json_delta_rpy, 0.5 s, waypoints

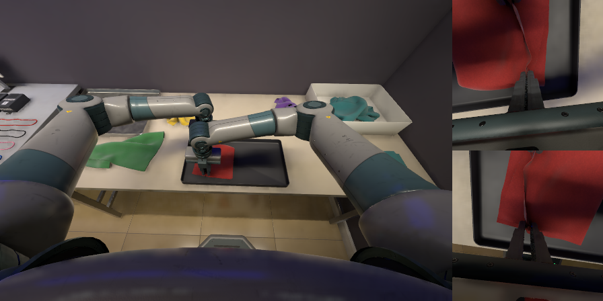R 454 102 26, 0 3 -100, 0 -100 -3, 12. L 596 110 26, 1 3 -100, 1 100 3, 2. Base. Camera 129 4 679, 56 2 -83, 3 -100 0

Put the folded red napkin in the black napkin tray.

{"right": {"position": {"x": 0.4, "y": -10.3, "z": 33.0}, "rotation": {"roll": -1.7, "pitch": 0.0, "yaw": 0.0}, "grip": 0.05}, "left": {"position": {"x": 0.5, "y": -9.8, "z": 32.6}, "rotation": {"roll": -1.4, "pitch": 0.0, "yaw": 0.1}}, "base": {"forward": -0.2, "left": 0.0, "turn_left": 0.0}}
